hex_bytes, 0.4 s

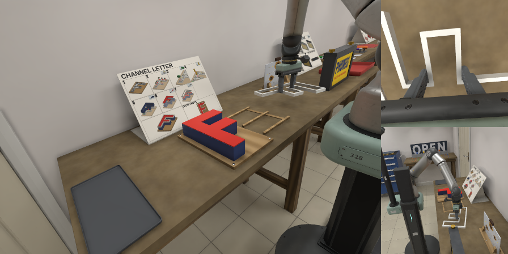R 435 294 896, 0 100 0, -93 0 -36, 58. Camera 1148, -6 44 89, 99 12 0

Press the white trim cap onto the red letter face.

877AE57267FC8074AB903
